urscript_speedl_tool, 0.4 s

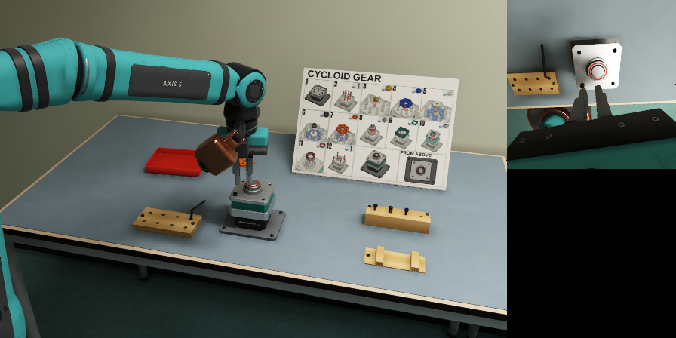R -28 605 1027, 1 100 0, 100 -1 -8, 15. Camera 749, 0 49 87, 100 1 0

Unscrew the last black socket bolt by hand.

speedl(in_tool([0.000, -0.028, 0.036, 0.01, -0.02, 0.71]), a=5)
rq_move(219)
